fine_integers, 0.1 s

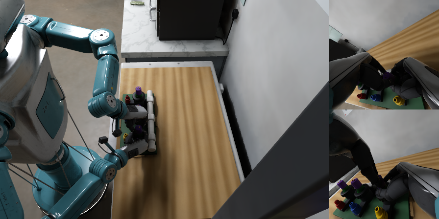R 479 -101 97, 2 91 -42, 100 -3 0, 9, tips 15 30 124, 16 64 126, 7 45 63. L 479 -96 127, 0 0 -100, -86 -51 1, 11, tips 19 -28 125, 15 -63 125, 7 -45 62. Base. Camera 526 -589 900, 6 60 -80, 100 -6 3
47919,-10137,9664,-15479,-15028,-9814,922,1485,3006,12370,1576,6381,12580,683,4474,6264,47920,-9614,12747,27238,-15568,-50,1113,1942,-2798,12462,1515,-6308,12524,678,-4515,6220,0,0,0

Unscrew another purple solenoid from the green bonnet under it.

47928,-10338,9664,-15499,-15022,-9830,971,1468,2992,12339,1564,6452,12573,682,4480,6259,47998,-9696,12828,27207,-15608,-33,1221,1696,-2756,12451,1515,-6405,12523,678,-4516,6322,-9,5,-1
